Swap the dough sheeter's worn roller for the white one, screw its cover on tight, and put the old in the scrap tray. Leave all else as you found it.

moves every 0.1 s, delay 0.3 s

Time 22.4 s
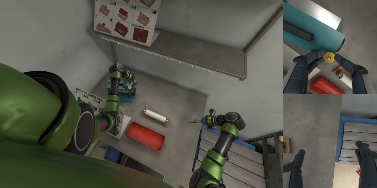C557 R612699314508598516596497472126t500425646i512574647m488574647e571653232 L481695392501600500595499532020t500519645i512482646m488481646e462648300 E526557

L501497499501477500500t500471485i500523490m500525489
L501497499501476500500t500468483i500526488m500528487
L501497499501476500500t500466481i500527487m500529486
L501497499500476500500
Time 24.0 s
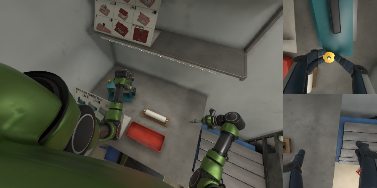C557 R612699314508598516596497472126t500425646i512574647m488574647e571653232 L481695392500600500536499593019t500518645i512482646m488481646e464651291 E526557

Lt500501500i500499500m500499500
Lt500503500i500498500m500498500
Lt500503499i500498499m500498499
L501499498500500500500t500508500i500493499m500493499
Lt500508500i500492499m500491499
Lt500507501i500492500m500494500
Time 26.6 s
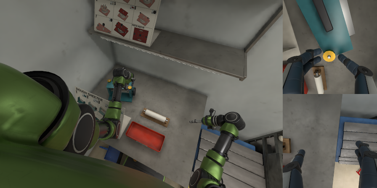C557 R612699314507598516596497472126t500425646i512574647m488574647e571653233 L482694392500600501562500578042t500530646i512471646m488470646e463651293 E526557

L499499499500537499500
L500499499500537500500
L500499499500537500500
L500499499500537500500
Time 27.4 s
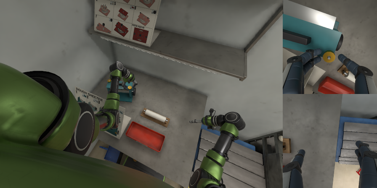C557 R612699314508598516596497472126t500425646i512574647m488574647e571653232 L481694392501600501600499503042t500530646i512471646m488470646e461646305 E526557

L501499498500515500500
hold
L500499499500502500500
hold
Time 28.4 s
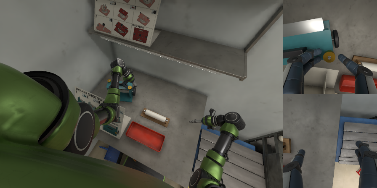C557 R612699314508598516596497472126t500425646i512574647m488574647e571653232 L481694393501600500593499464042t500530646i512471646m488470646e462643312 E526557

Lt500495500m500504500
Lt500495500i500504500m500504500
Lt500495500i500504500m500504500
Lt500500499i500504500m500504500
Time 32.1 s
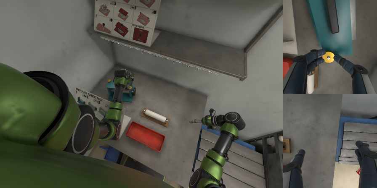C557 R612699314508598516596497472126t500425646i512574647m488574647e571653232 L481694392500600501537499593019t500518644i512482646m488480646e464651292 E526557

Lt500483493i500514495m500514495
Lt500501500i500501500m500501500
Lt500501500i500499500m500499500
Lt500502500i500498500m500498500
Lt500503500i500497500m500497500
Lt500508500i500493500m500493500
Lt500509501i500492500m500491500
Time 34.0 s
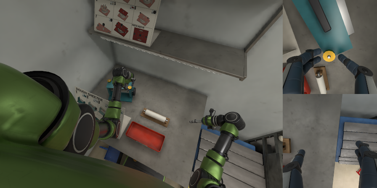C557 R612699314507598516596497472126t500425646i512574647m488574647e571653232 L481694392500600501566500575043t500530646i512470646m488470646e463651294 E526557

L500499499500537500500
L500499499500537500500
L500499499500537499500
L500499499500537499500
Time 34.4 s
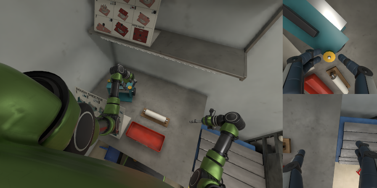C557 R612699314508598516596497472126t500425646i512574647m488574647e571653232 L481694392500600501594500535043t500530646i512470646m488470646e462648300 E526557

L500499500500537500500
L500499499500534500500
L500499498500528500500
L500499498500520500500
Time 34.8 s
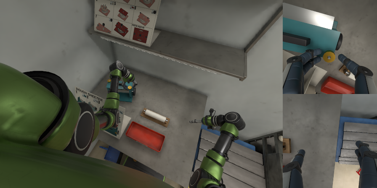C557 R612699314508598516596497472126t500425646i512574647m488574647e571653232 L481694393501600501600499491043t500530646i512470646m488470646e461645308 E526557

hold
hold
L500499499499501500500
Lt500495500i500505500m500504500
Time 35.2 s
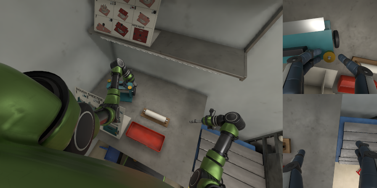C557 R612699314508598516596497472126t500425646i512574647m488574647e571653232 L481694392501600500594499466043t500530646i512470646m488470646e462643311 E526557

hold
Lt500495500m500504500
Lt500495500i500504500m500504500
Lt500495500i500504500m500504500
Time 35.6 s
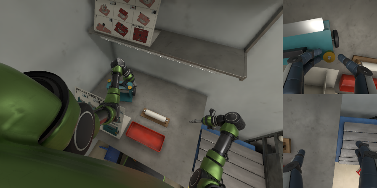C557 R612699314508598516596497472126t500425646i512574647m488574647e571653232 L481694393501600500593499464037t500527646i512474646m488472646e462642313 E526557

Lt500495500i500504500m500504500
Lt500495500i500504500m500504500
Lt500500499i500504501m500504501
Li500504500m500499500
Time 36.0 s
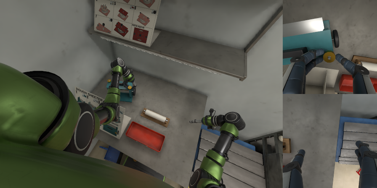C557 R612699314508598516596497472126t500425646i512574647m488574647e571653232 L481694393501600499593499464027t500522646i512478646m488477646e462642313 E526557

Lt500498500i500501500m500501500
Lt500483494i500509496m500510496
L500499498t500473488i500518493m500519493
L500499498501498500500t500476489i500516494m500517494
L499498499501493500500t500475488i500518493m500519493
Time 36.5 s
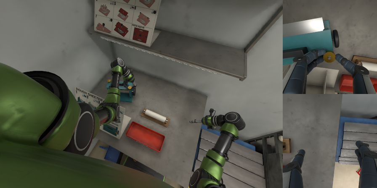C557 R612699314508598516596497472126t500425646i512574647m488574647e571653232 L481694393501600499593499464023t500520645i512481646m488479646e462642313 E526557

L499498499500487500500t500474487i500520492m500521492
L499498499500481500500
L499498499500478500500t500471485i500522490m500523491
L499498499500477500500t500468482i500525488m500526489
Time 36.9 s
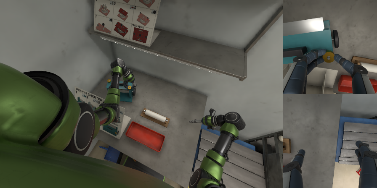C558 R612699314507598516596497472126t500425646i512574647m488574647e571653232 L481694392501600500595499470020t500518644i512482646m488480646e462643311 E526557

L499498499500476500500t500467481i500526488m500527488
L499498499500476500500
L499498499501476500500
L499497499501476500500
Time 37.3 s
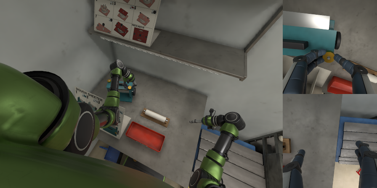C558 R612699314508598516596497472126t500425646i512574647m488574647e571653232 L481694392501600500600499495019t500518644i512482646m488480646e461645307 E526557

L499497499501476499500
L499497499500476499500
L499497499500476500500
L499497498500476500500
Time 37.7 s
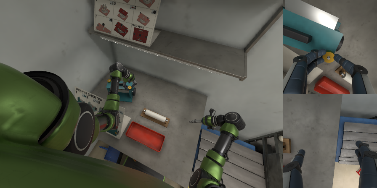C558 R612699314507598516596497472126t500425646i512574647m488574647e571653232 L481694392500600500598500520019t500518644i512482646m488480646e461647303 E526557

L499497498501476500500
L499497498501476500500
L499497498501476500500
L500497498501475500500
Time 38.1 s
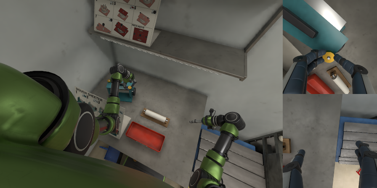C558 R612699314508598516596497472126t500425646i512574647m488574647e571653232 L481694392501600500589500546019t500518644i512482646m488480646e462649299 E526557

L500497498501475500500
L500497498500476500500
L500497498500476500500
L500497498500476500500
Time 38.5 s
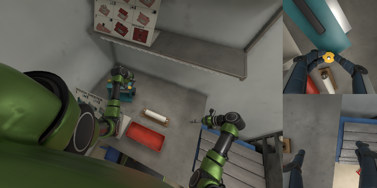C558 R612699314508598516596497472126t500425646i512574647m488574647e571653232 L481694392500600501572499569019t500518644i512482646m488480646e462650295 E526557

L500497498501478500500
L500496498501481500500
L501496498501486500500
hold
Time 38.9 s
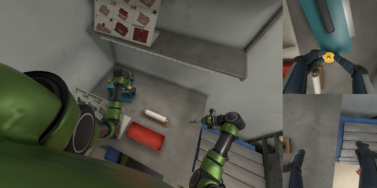C558 R612699314508598516596497472126t500425646i512574647m488574647e571653232 L481694392500600500550500586019t500518644i512482646m488480646e463651292 E526557

hold
hold
hold
Lt500482493i500514495m500514495
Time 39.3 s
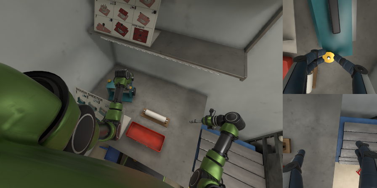C558 R612699314508598516596497472126t500425646i512574647m488574647e571653232 L481694392500600501537499593019t500518644i512482646m488480646e464651291 E526557

Lt500501500i500501500m500501500
Lt500501500i500499500m500499500
Lt500502500i500498500m500498500
L501498499t500502500i500497500m500497500
Lt500508500i500492500m500492500
Lt500509500i500491499
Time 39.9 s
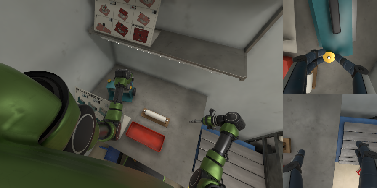C557 R612699314508598516596497472126t500425646i512574647m488574647e571653232 L481694392500600501536499593024t500521645i512480646m488478646e464651291 E526557

Li500492499m500495500
Li500496500
Li500499500
L499499499500504500500
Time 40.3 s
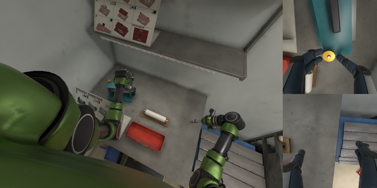C557 R612699314507598516596497472126t500425646i512574647m488574647e571653232 L481694392500600501536499593039t500528645i512472646m488471646e464651292 E526557

L500500498500511500500
L500500498500521500500
L500500498500531500500
L499499499500537500500
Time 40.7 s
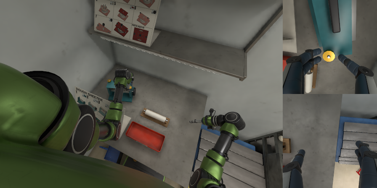C557 R612699314508598516596497472126t500425646i512574647m488574647e571653232 L481694392500600501538499592043t500530645i512470646m488471646e463651292 E526557

L499499500500540500500
L500499500500541499500
L500499500500542499500
L500499499500542499500
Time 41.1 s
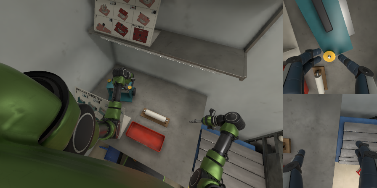C557 R612699314507598516596497472126t500425646i512574647m488574647e571653232 L481694392500600501568499573043t500530645i512470646m488471646e462650295 E526557

L500498499500541500500
L500499499500541500500
L500499499500541500500
L499499499500541500500
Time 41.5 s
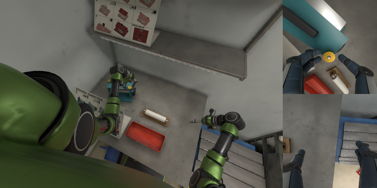C557 R612699314508598516596497472126t500425646i512574647m488574647e571653232 L481694392501600501595499532043t500530645i512470646m488471646e462648302 E526557

L500499499500541500500
L500499499499538500500
L500499498499531500500
L500499498499522500500
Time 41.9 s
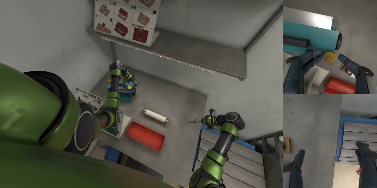C557 R612699314508598516596497472126t500425646i512574647m488574647e571653232 L481694393501600501599499485043t500530645i512470646m488471646e462644310 E526557

hold
hold
hold
Lt500496500i500504500m500505500
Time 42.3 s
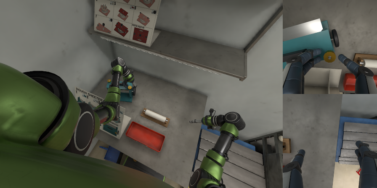C557 R612699314508598516596497472126t500425646i512574647m488574647e571653232 L481694392501600500588499453043t500530645i512470646m488471646e462642314 E526557

hold
hold
Lt500496501i500504501m500504501
Li500504501m500504501
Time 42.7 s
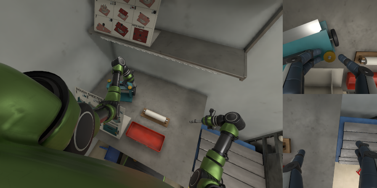C557 R612699314508598516596497472126t500425646i512574647m488574647e571653232 L481694393501600500586499450042t500530645i512471646m488471646e462641315 E526557

Lt500496500i500504500m500505500
Lt500495500i500505500m500506500
Lt500495500i500505500m500506500
Lt500499500i500505500m500501499
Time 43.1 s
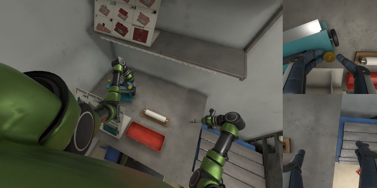C557 R612699314508598516596497472126t500425646i512574647m488574647e571653232 L481694393501600499587499450030t500524646i512476647m488477647e462641315 E526557

Li500505500
Lt500501500i500505500
Lt500492497i500504498m500507498
Lt500479491i500514494m500517494
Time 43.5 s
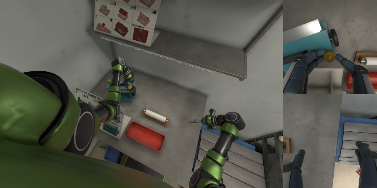C557 R612699314508598516596497472126t500425646i512574647m488574647e571653232 L481694393501600500587499450025t500522646i512481647m488479647e462641315 E526557

Lt500472487i500519492m500522492
L500499499500498500500i500519492
L500499499500494500500m500522492
L500498499500488499500i500519492m500522491
L500498499501483499500t500474488i500520492m500523491
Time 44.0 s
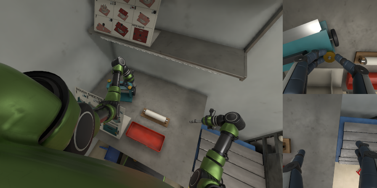C557 R612699314508598516596497472126t500425646i512574647m488574647e571653232 L481694393501600499587499450021t500520644i512484646m488481646e462641315 E526557

L500498499501479500500t500473487i500520491
L500498499500478500500i500521491m500524491
L500498499500477500500t500472486m500525490
L500498499500477499500t500471485i500522490
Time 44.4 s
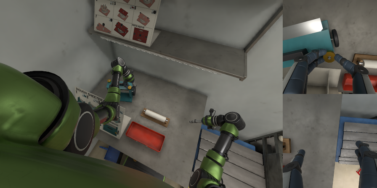C557 R612699314508598516596497472126t500425646i512574647m488574647e571653232 L481694392501600500593499463020t500519644i512484646m488481646e462643312 E526557

L500498499501477500500m500526489
L500498499501478500500t500470485i500523490
L500498499500478500500t500470484i500524489
L500498499500478499500t500469484m500527488
